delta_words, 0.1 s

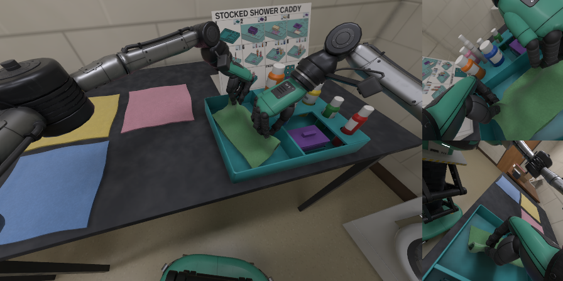R 140 303 279, 0 100 0, -97 0 -26, 1, tips 16 30 124, 21 46 124, 7 46 125, -13 47 122, -27 49 110. L 85 313 439, 0 100 0, -97 0 -25, 1, tips 16 -33 124, 22 -50 126, 5 -48 126, -13 -47 121, -28 -49 109. Base. Head 6 37. Camera 388, -2 76 64, 100 2 0

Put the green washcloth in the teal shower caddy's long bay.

R right 13 down 21 away 4 tipaway 0 close 1t503530488i498484492m497492495r500500500l500501500 L right 11 down 17 away 4 tipaway 0 close 1t503469487i497519491m500510494r500500500l500500500 B500500500 E500500
